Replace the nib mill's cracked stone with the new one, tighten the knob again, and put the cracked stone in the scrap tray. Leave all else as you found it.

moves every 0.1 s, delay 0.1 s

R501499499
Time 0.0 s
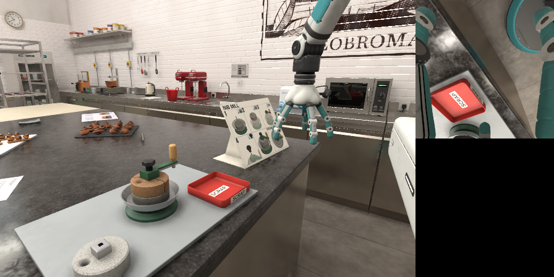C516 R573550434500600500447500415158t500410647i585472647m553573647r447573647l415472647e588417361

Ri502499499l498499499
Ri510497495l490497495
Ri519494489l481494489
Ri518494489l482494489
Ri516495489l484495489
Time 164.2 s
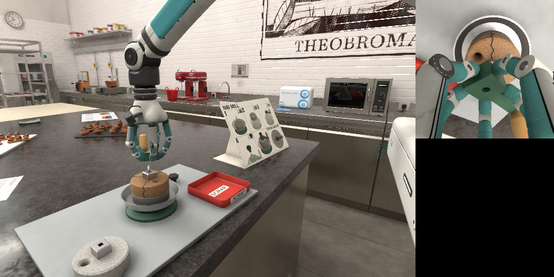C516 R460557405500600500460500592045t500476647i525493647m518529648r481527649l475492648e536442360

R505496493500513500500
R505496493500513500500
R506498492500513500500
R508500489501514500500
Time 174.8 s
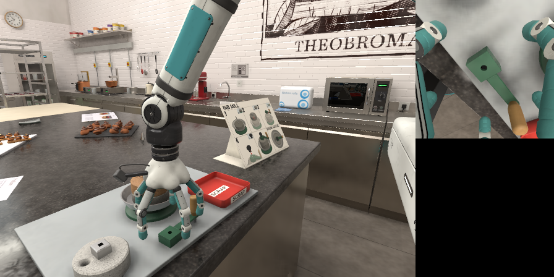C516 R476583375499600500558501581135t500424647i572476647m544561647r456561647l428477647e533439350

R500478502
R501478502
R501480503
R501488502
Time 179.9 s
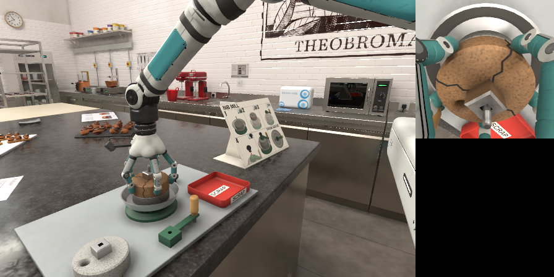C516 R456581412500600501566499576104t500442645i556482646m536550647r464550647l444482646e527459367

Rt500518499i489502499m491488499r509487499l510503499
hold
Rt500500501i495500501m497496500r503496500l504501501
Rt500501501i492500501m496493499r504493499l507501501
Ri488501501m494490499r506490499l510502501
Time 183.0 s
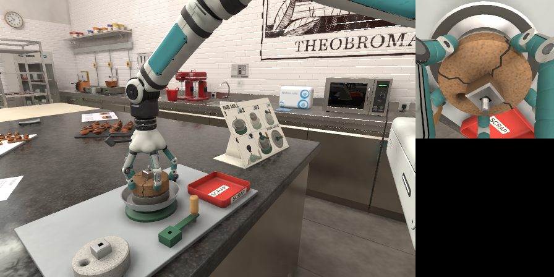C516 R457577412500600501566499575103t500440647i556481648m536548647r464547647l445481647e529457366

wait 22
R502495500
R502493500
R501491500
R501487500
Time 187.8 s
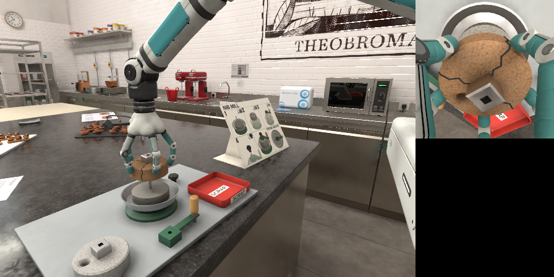C516 R457565412500600501566499575103t500440647i556481648m536548647r464547647l445482647e532450364

R502488500
R502488500
R502489500
R501490500
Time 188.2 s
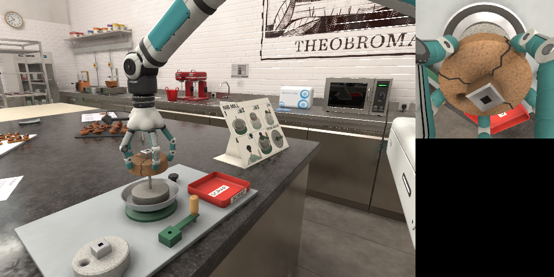C516 R457562412500600501566499575103t500440647i556481648m536548647r464547647l445482647e532449364

R501489500
R501489500
R502489500
R502489500
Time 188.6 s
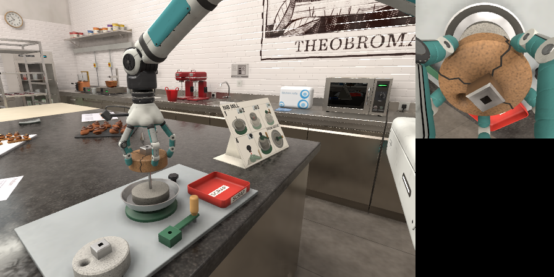C516 R457559412500600501566499575103t500440647i556481648m536548647r464547647l445482647e533447363

R502489500
R502490500
R502491500
R502492500
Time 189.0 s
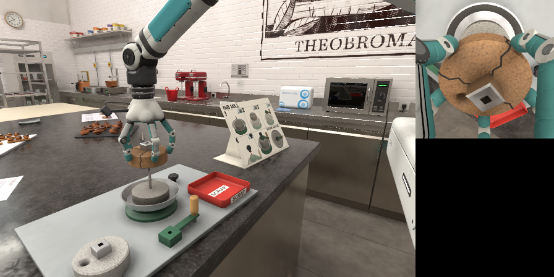C516 R457556412500600501566499575103t500440647i556481648m536548647r464547647l445482647e534446363

R501492500
hold
hold
hold
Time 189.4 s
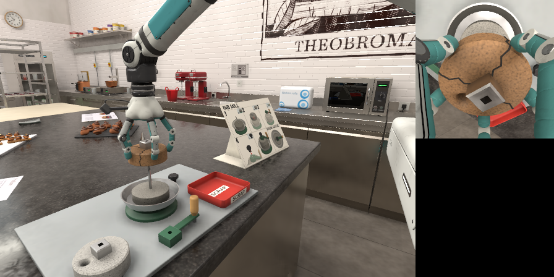C516 R457555412500600501566499575103t500440647i556481648m536548647r464547647l445482647e534446363

R503496501
R505495502
R507495503
R509496503
R511496504
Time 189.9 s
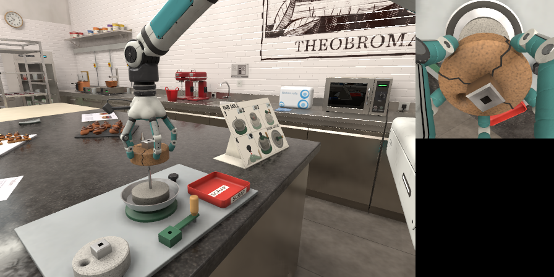C516 R459555413500600501566499575103t500440647i556481648m536548647r464547647l445482647e535445363

R512496505
R513497505
R515497506
R517496507
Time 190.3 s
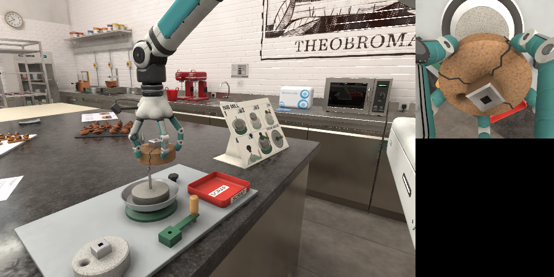C516 R464556415500600501566500576103t500440647i556481648m536548647r464547647l445482647e538442364

R518496508
R518497508
R518498507
R519498507
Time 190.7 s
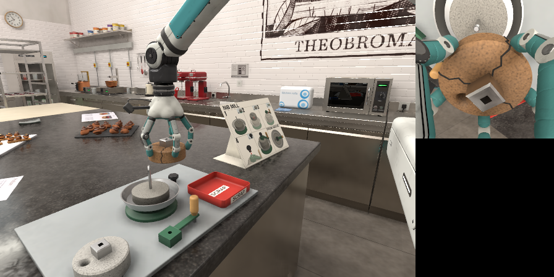C516 R471556419500600501566500575103t500440647i556481648m536548647r464547647l445482647e541440365

R519498508
R518499508
R519501507
R519501507
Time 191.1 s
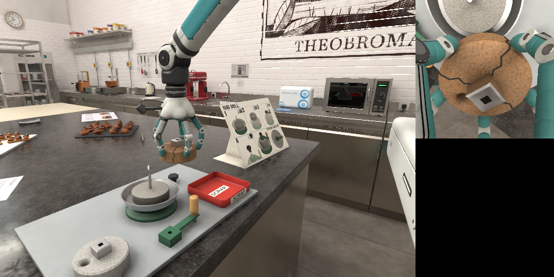C516 R479558422500600501566500575103t500440647i556481648m536548647r464547647l445482647e545438367

R519502507
R518502508
R518503507
R518503507
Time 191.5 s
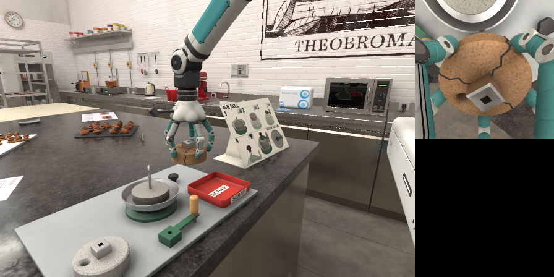C516 R487560425500600501566500576103t500440647i556481648m536548647r464547647l445482647e548437369

R518503507499500500500
R517504507
R516505507
R516505506
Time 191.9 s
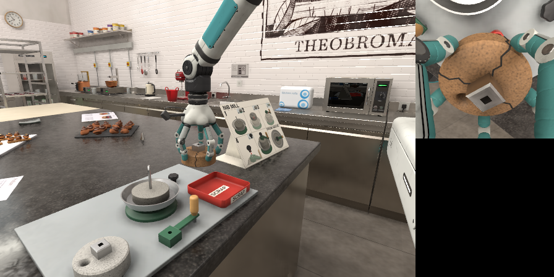C516 R494564429500600500566501576103t500440647i556481648m536548647r464547647l445482647e550437371

R516505506
R515506505
R514506504
R513507504
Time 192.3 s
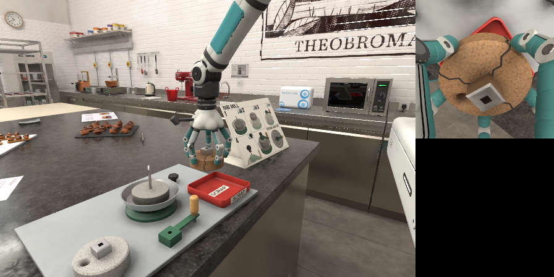C516 R500568431500600500566500575103t500440647i556481648m536548647r464547647l445482647e552438374

R513508505
R513510505
R513512505
R512513503
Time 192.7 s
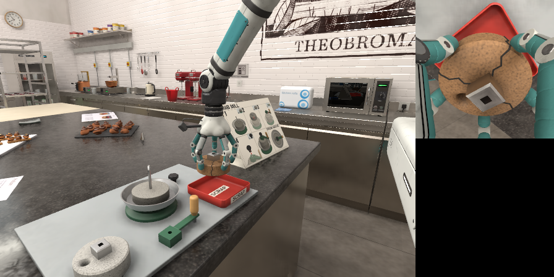C516 R506574434500600500566500575103t500440647i556481648m536548647r464547647l445482647e552440377

R511513503
R509513502
R506514501
R503513500
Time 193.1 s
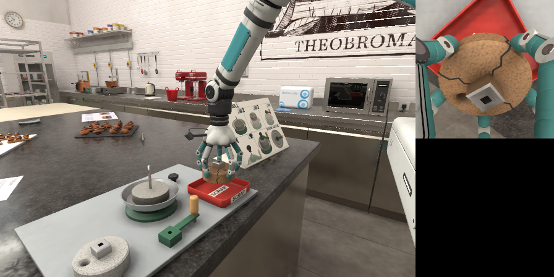C516 R509582435500600500566500575103t500440647i556481648m536548647r464547647l445482647e552444380

R501510500
R500508499
R500506499
R501505499
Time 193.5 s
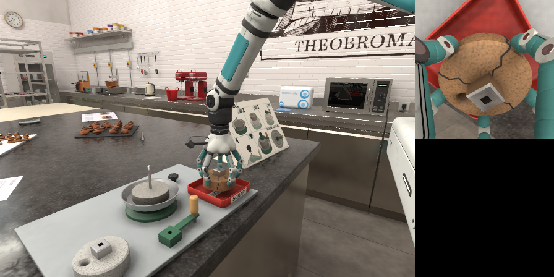C516 R509588435500600500566500575103t500440647i556481648m536548647r464547647l445482647e550448382

R501504500
R500502500
R500500499
R501498499
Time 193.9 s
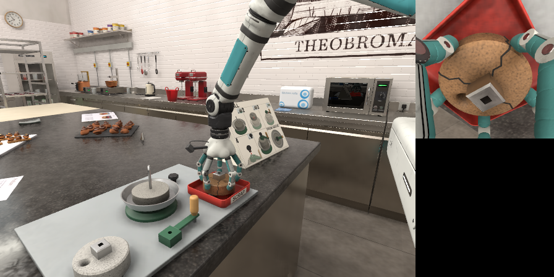C516 R509591435500600500566500575103t500440647i556481648m536548647r464547647l445482647e549450383

hold
R501496499
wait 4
R500496498
hold
